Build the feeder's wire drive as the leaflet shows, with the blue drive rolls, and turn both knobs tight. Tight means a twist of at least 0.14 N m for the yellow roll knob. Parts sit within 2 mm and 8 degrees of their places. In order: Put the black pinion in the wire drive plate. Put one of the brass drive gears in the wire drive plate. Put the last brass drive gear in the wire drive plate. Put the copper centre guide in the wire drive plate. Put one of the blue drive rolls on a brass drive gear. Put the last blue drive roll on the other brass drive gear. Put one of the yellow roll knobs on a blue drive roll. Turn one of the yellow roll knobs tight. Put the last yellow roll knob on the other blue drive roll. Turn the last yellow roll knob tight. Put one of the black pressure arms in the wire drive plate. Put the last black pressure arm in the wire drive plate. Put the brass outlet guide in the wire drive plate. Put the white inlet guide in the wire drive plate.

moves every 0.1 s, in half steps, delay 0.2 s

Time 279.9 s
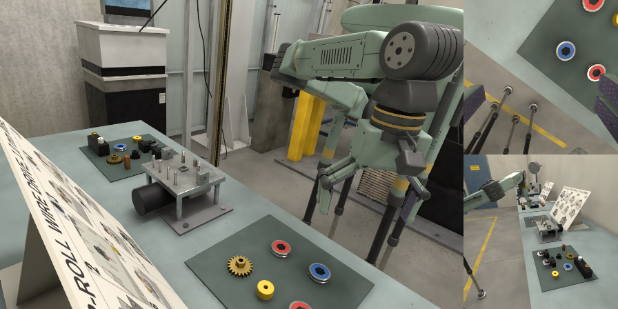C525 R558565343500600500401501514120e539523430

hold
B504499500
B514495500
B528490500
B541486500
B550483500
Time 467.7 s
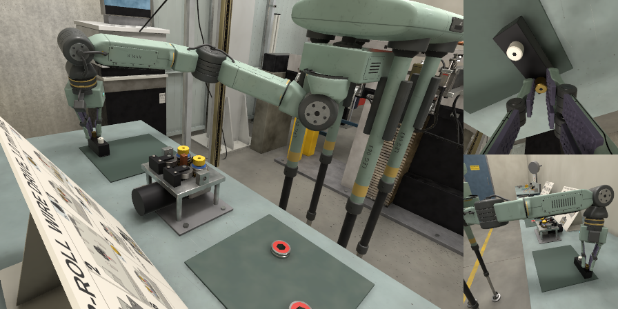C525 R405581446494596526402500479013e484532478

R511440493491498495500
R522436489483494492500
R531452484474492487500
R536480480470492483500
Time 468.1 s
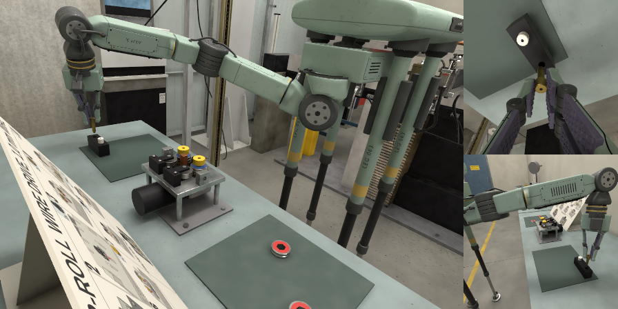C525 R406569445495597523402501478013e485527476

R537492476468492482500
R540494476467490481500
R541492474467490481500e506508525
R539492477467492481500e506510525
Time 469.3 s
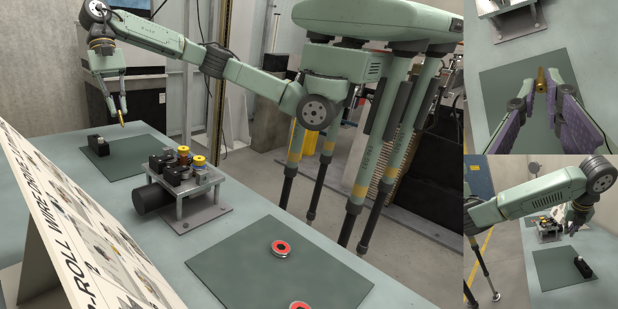C525 R431559430533585458412511453013e490533492

R539504477468490482500
R540502478467490481500
R540502476467490481500
R539504477467490481500
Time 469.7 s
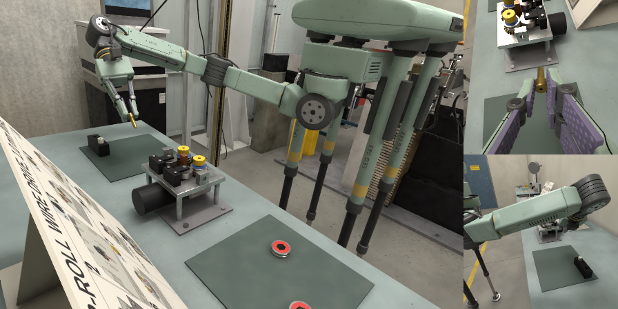C525 R440559425546567442417509445013e490542497

R540504478467490481500
R540508478468490482500
R539528477471492485500
R534550476476494488500e512568507
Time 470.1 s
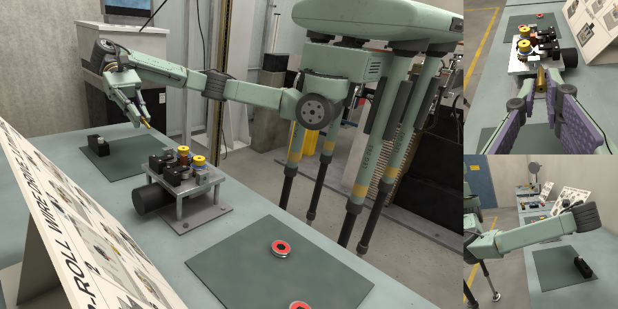C525 R448560420558544432422505437013e491556500

R522556482
R512548489497498498500
R505532494
R504518495
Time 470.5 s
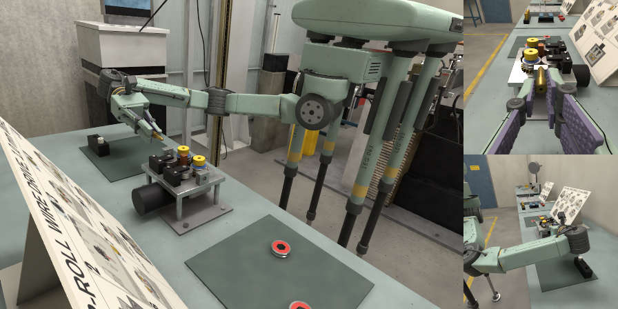C525 R455569415565526428426501433013e494570502

R503508500
hold
hold
hold
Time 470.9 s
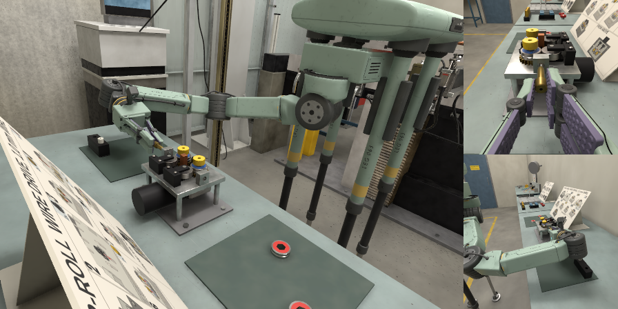C525 R456573414565526429426501433013e494573501

R504500495500502500500
R509502489
R509502489
R507500491
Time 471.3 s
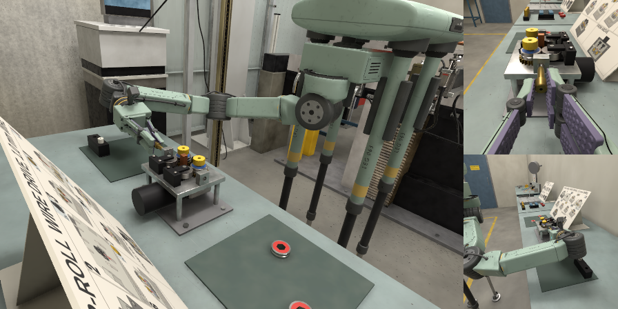C525 R457573414565526428426501433013e494573502

R507500491
R512500489
R514500486
R515500484
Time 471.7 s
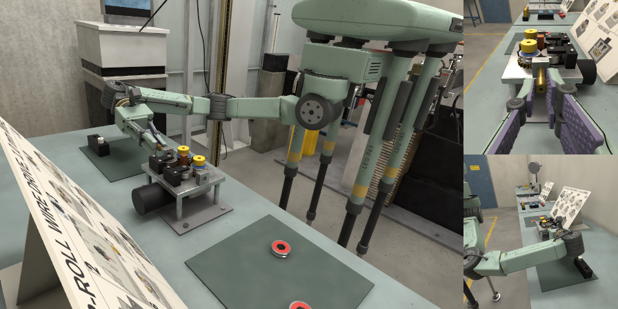C525 R459574411564526428425501433013e495574502

R514500486
R511500486
R509500489
R509500492
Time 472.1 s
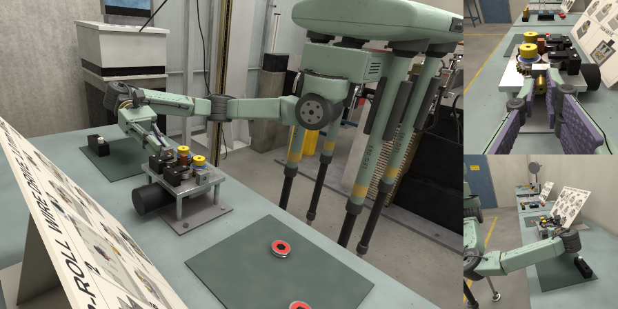C525 R462574408564526428425501433013e495575502

hold
R504500495
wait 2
R504500495500500500510
R504500495500500500506
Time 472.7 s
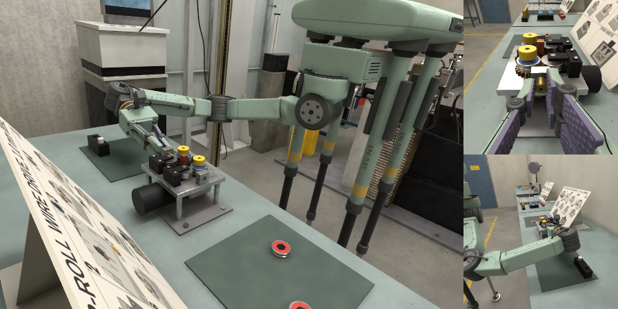C525 R463574407564526428425501434013e495576502

hold
hold
R499500502
R491500511
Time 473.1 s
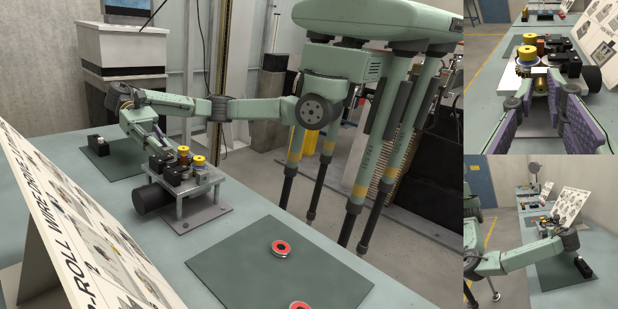C525 R463574407564526428425501434019e496576503

R483492518
R483474518
R483450518e490462500
R481426521502500501500
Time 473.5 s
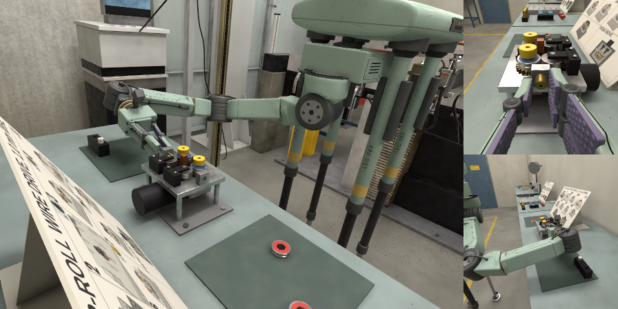C525 R461573409564526428425501434019e495575502

R478430521507504508511
R476458517513508518500
R476482514520512526500
R478500511522514527500
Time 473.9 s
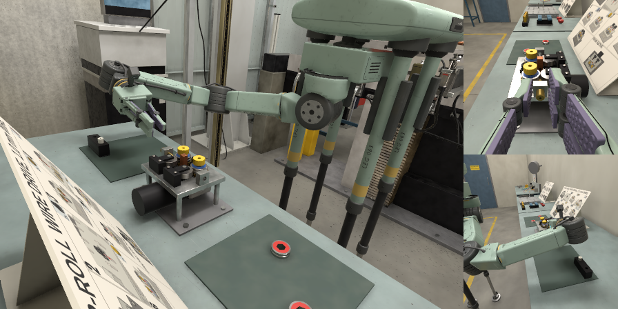C525 R457560413563530428424500434019e493565502

R483508509522512527500
R483510509522512527500
R481510508520514529500e515456522
R483510509519514528500e515456520
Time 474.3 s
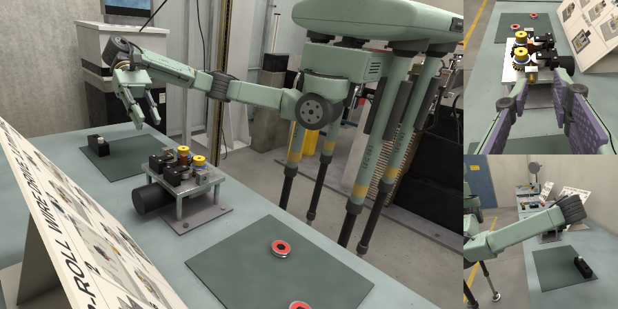C525 R452558416548552429419494441030e495555506

R481508511522512527500
R480508509522512527500
R480508509522514527500
R481508511522514527500
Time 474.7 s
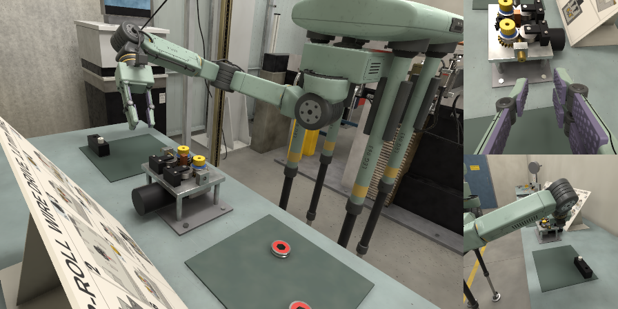C525 R448561418529571435416486447030e498546510

R483508509520512529500
R483508509520512529500
R480508509522514527500
R480506509522514527500
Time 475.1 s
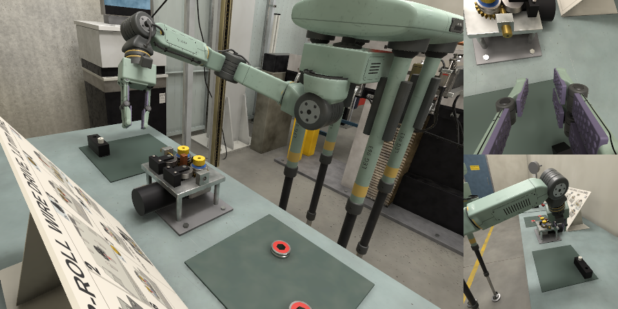C525 R444562420506584446415476453030e502538513

R481506511522512527500
R481508511522512527500
R481508511519512528500
R481506511519512528500e507478498
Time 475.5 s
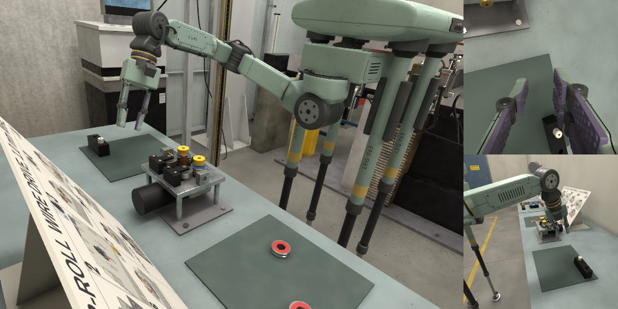C525 R440564422483591462417466456030e506529514

R477506513524514524500e494484488
R473508514526518518500e484484475
R465510518527520508500e473490463
R460508522525520494500e462502452
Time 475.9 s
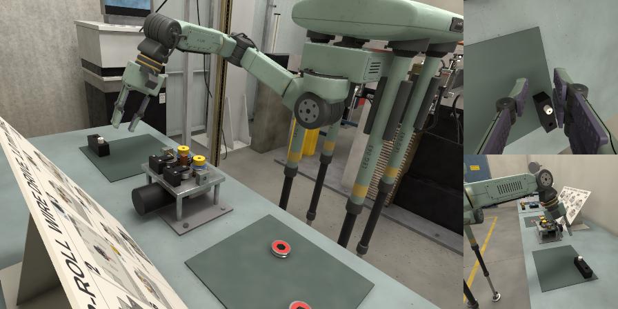C525 R435566424462590479420457458030e507523512

R456508523522520485500e452516444
R458510523520520478500e453512437
R460508522518520474500e458502431
R460506522518518474500
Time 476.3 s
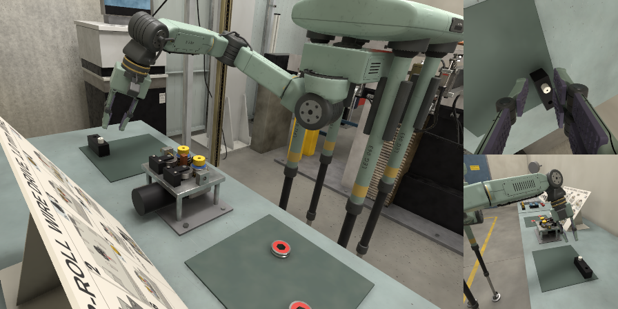C525 R427568429463593502414466463030e499523503

R463510521517518475500
R464514520516518477500e471496424
R473522514514512483500
R485528509507506491500
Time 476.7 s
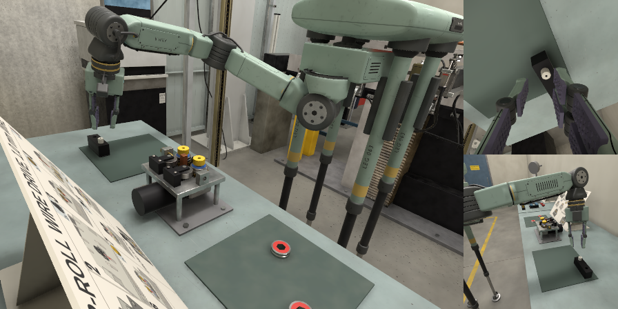C525 R418570434484597519404489473030e490524487

R493528505502504497500
R496514502
hold
hold
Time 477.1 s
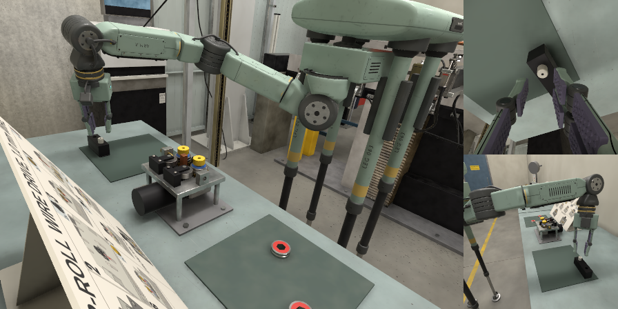C525 R414575437494597525402500480030e486526478

hold
R500518500
R500536500501498498492
R499536502
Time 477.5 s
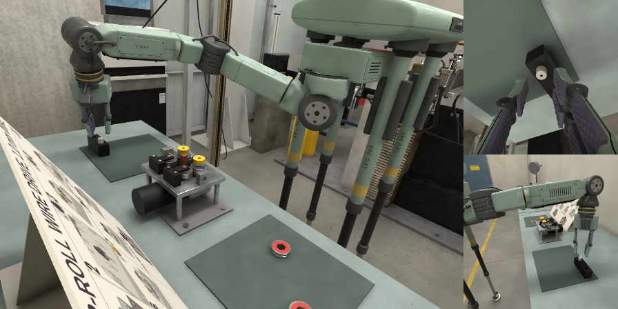C525 R414576436494597526402499480030e486526478

R500524500500500500500
hold
R500504500
hold
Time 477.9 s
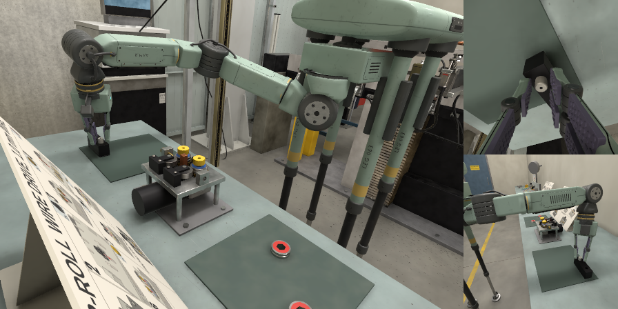C525 R414582436494596526402500479022e486529479

R500500500500500500478
hold
hold
hold
hold
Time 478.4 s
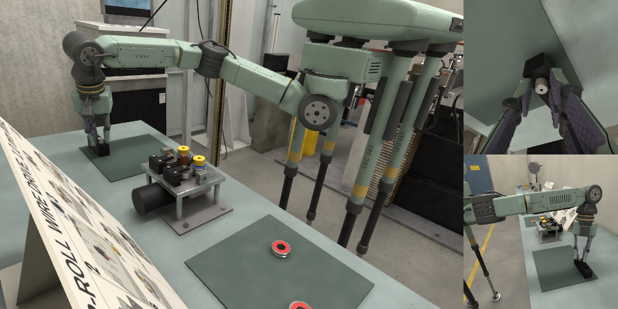C525 R414583436494596526402500479019e486529479

hold
R500492500
R502472501
R500454500
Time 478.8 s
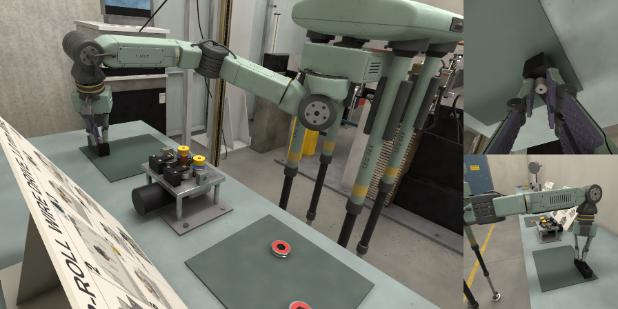C525 R413582436494596526402500479013e486529479

R500446500
R507440495499504502500
R514426488493510505500
R527426478488518508500
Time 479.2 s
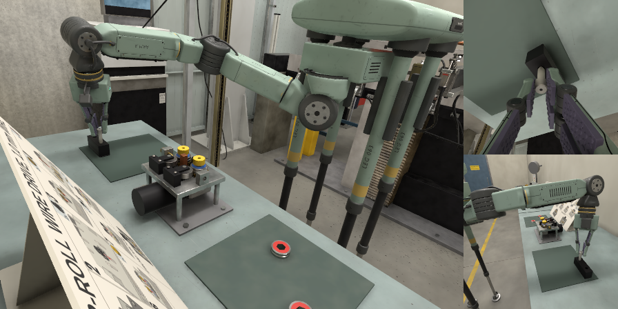C525 R414574437494596526402500479013e487525478

R538440472486524512500
R543452468484530513500
R545460467482530513500
R546460465482530513500
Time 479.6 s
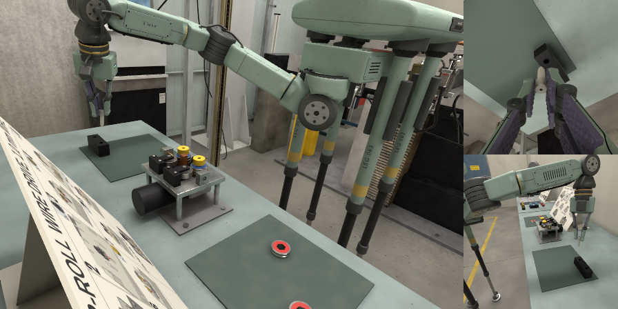C525 R419559432491598519401492492013e490518480

R544462464482530513500
R544468464481530511500
R546474465481532511500e511500524
R546480465478530511500e503514525
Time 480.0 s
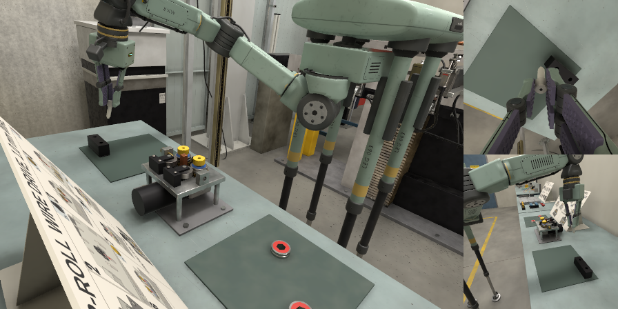C525 R429550424483598510403482516013e495512486

R544486464477530510500e507510526
R543492465478530508500e504512521
R546498465478530505500e495526519
R545502467478528505500e498522519
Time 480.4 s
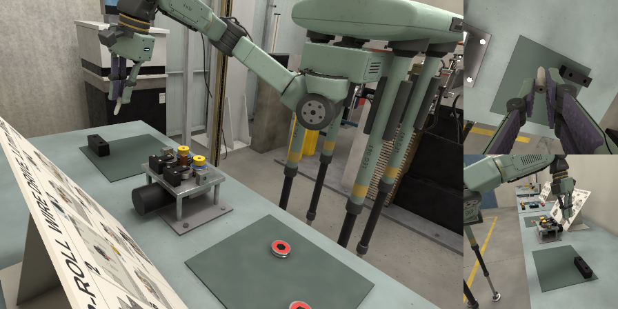C525 R439545417476597499412478541013e498513492

R546504465477530507500e505510519
R545504467477528507500e508504516
R544504464475528506500e497520510
R543504465476528504500e489530507
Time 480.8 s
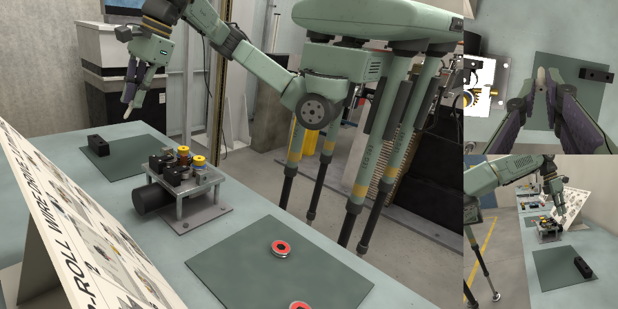C525 R449545409469594489425482564013e498516496

R541504468478526505500e493518502
R534502473483522505500
R525502482488516503500
R514502488492510501500
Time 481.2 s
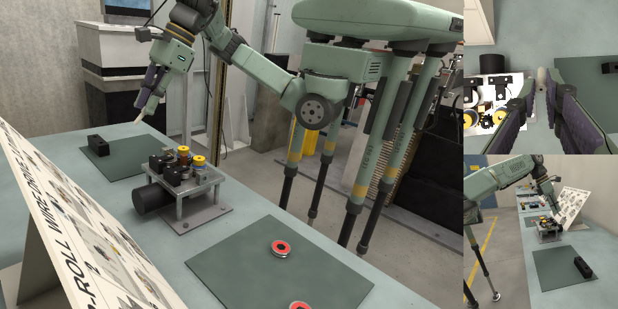C525 R459546401461590480441492580013e497520498

hold
hold
hold
B497502500
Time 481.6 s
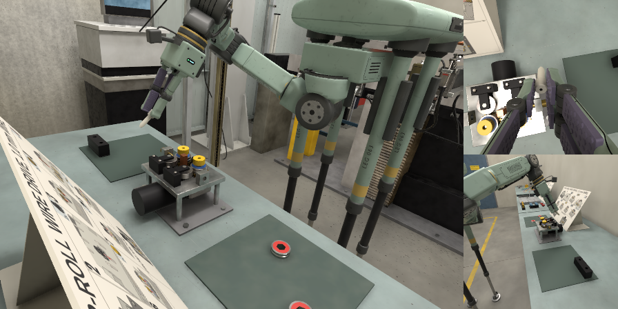C525 R462546398458588478448496585013e497519498

B491507500
B482513500
B473520500
B465526500
